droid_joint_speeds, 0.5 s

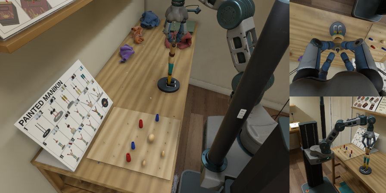R joints -23 -31 28 57 0 95 -94, 473 413 322, 0 0 -100, -84 54 0, 35, tips 0 -27 158, 26 0 158, 0 27 158, -27 0 158. Torso joints 594. Base. Camera -446 306 758, 70 20 -68, 28 -96 0

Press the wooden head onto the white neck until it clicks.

[-0.08, 0.07, -0.05, -0.18, 0.00, 0.22, 0.01, 0.68, 0.000, -0.014, 0.000, 0.014, 0.000, 0.000, 0.000, 0.015, 0.000, -0.013, 0.000, 0.000, 0.000, 0.000, 0.000, 0.000]
